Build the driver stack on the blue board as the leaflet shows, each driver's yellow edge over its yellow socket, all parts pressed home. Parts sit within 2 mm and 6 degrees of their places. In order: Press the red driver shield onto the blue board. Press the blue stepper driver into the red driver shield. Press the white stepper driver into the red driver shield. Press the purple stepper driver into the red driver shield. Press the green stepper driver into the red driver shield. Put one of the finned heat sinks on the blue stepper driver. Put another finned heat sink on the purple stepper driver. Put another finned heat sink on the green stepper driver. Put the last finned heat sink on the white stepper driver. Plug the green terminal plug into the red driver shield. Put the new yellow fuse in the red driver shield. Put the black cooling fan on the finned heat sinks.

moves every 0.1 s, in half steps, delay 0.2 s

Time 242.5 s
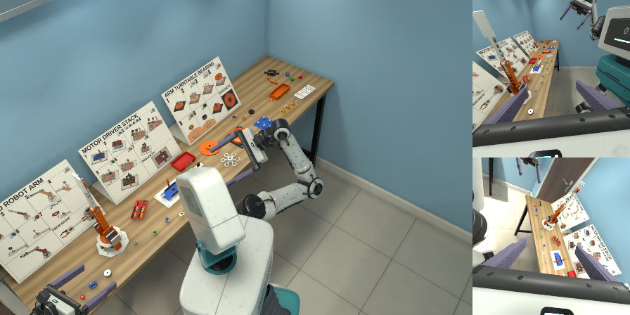C547 R470764486418556487458457580128e556795486 L375787394545541579588495452128e394795297

hold
R500496500 L500496500
R500484500e500484500 L500484500e500484500
R500468500e500466500 L500466500e500466500
R500454500e500454502 L500454500e500456500
R500448500e499450506 L500450500e498454502
R500454500e499456504 L500454500e498458502
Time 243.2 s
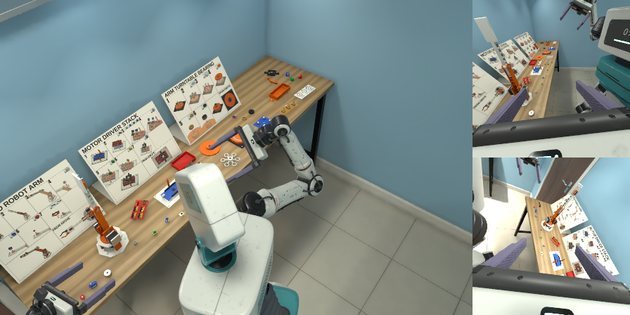C547 R470757486418556487458457580128e556788487 L375780394545541579588495452128e394789297

R500462500e500462500 L500462500e500462500
R500462500e500462500 L500462500e500462500
R500462500e500462500 L500462500e500462500
R500464500e500464498 L500464500e500464500
R500464500e500466498 L500466500e502464498
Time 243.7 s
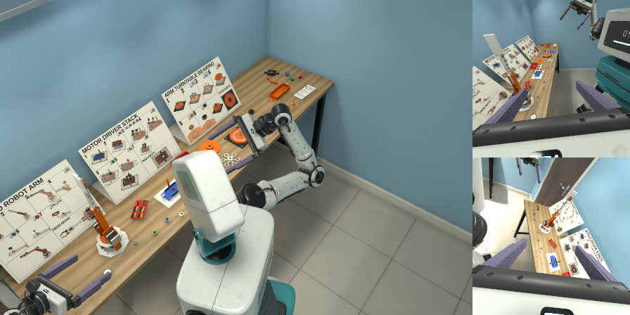C547 R470744486418556487458457580128e556777487 L375767394545541579588495452128e393778297

R500472500e501470492 L500472500e502466498
R500486500e501484492 L500486500e503478496
hold
hold
hold
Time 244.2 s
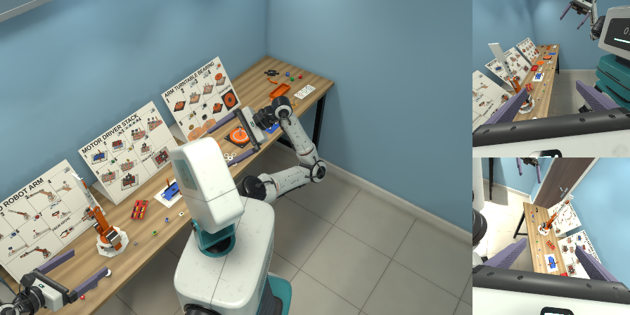C547 R470740486418556487458457580128e556771486 L375763394546541579588495452128e394771297

hold
R488508502499500496490
R470522507497502493500
R445540515494504487500
R426556520491508480500
R413568522491512478500
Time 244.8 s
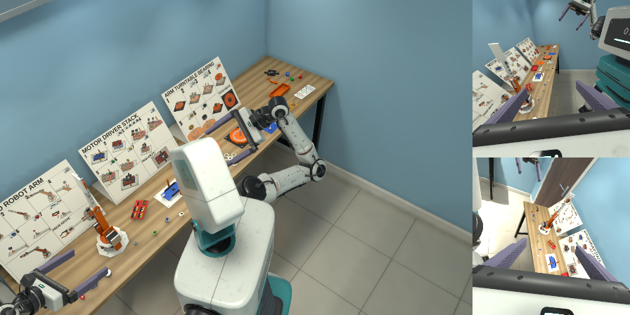C547 R466743487420559487457460581128e556768488 L375763394545541579588495452128e394771297

R409574524491516480500
R409578522491518482500e471456542
R411580522490522484500
R414582520492526489500
R414584518491528490500
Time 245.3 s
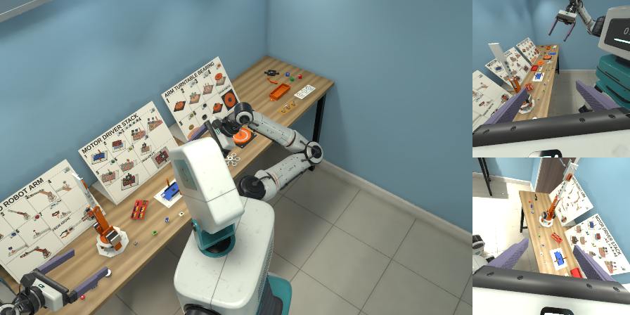C547 R442763493432573490462477589118e549755498 L375763394545541579588495452128e394771297

R414584516491528492500
R412586516491530492500
R417588515493530495500
R420588515492528497500
R424592516490526496500
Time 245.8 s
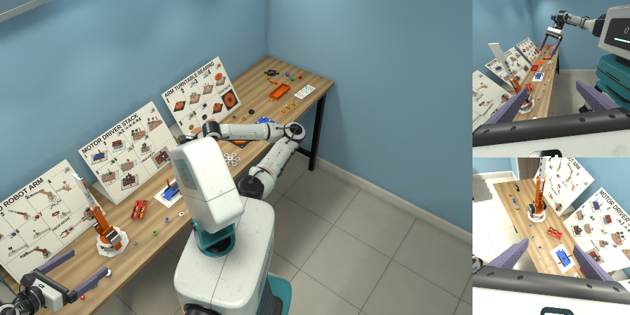C547 R419786497438579500484488598118e531746511 L375763394545541579588495452128e394771297

R424598518490524496500
R428602517492520497500
R433604515492518497500
R437598514492514499500e417518511
R439590512494510499500e422520504
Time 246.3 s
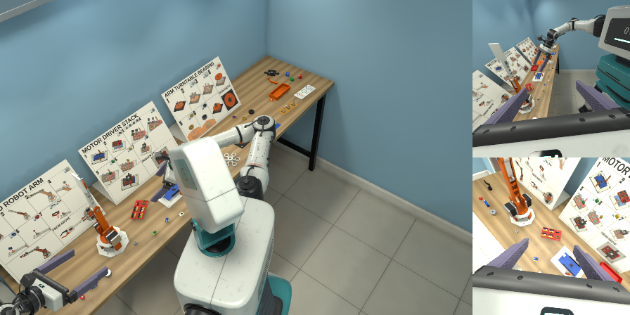C547 R399813501442582506505497600118e506749519 L375763394545541579588495452128e394771297

R449570512496506499500
R465554506
R475536504
R484522501
R489514502
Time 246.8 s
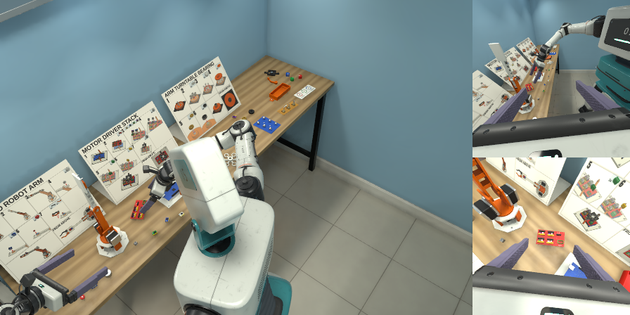C547 R385833503444583505511501599118e491754519 L375763394545541579588495452128e394771297

R492508501
hold
hold
hold
R491510503
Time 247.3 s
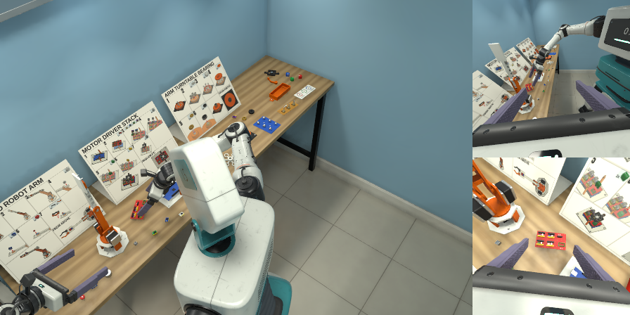C547 R383836503444583505511501599118e489755518 L375763394545541579588495452128e394771297

R483520503
R475532502500498500500
R469536501500496500500
R471534501500496500500
R475530502
R481522503
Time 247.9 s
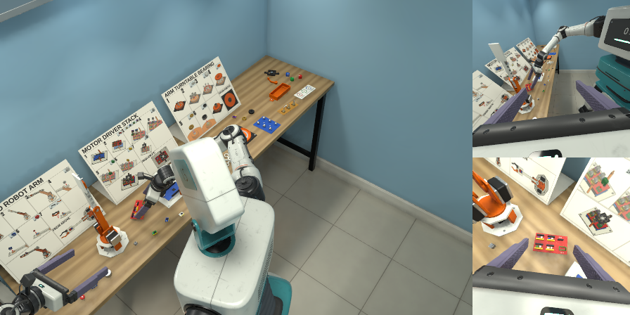C547 R377843504444583504509501600118e481759517 L375763394545541579588495452128e394771297

R486516502
R492510501
R496506501
hold
R500502500
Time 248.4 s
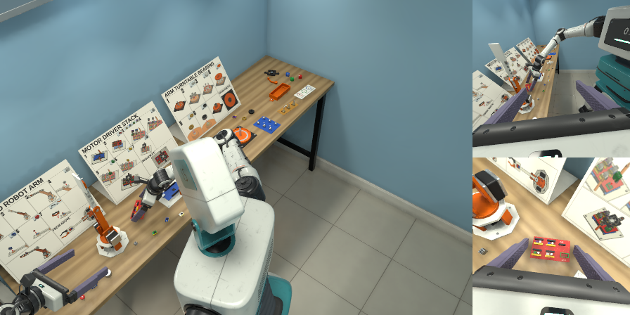C547 R373848504444583504509501600118e478761516 L375763394545541579588495452128e394771297

R500500500500500500473
hold
hold
hold
hold
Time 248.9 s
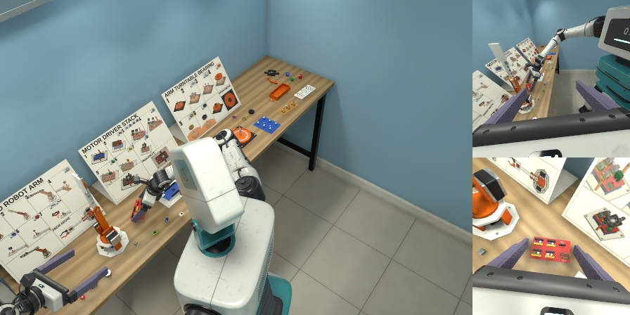C547 R373849504444583504509501600114e478761515 L375763394545541579588495452128e394771297

R500500500
R500498500
R500492500
R500482500
R500472500e505480505
R500466498
